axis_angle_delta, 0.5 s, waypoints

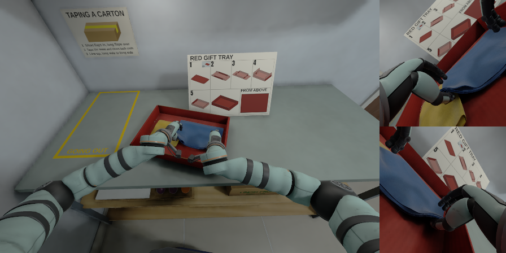R 560 -23 813, 42 -3 -91, 90 -8 42, 31, tips 13 17 105, 18 61 106, 4 61 105. L 582 132 821, 41 -8 -91, -89 17 -42, 31, tips 13 -18 104, 18 -61 105, 3 -61 105. Base. Head 8 36. Camera 179 13 1311, 67 11 -73, 14 -99 -3

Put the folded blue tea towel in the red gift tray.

right position: -1.6 0.2 0.1; rotation: 0.05 1.00 0.01 2.6; gripper: 3.1; thumb: 0.0 -0.1 0.0; index: 0.0 0.0 0.0; middle: 0.0 0.1 0.0
left position: -1.6 0.2 0.1; rotation: 0.08 1.00 -0.01 2.7; gripper: 3.1; thumb: 0.0 0.0 0.0; index: 0.0 0.0 0.0; middle: 0.1 0.0 0.0
base: 0.0 0.0 0.0
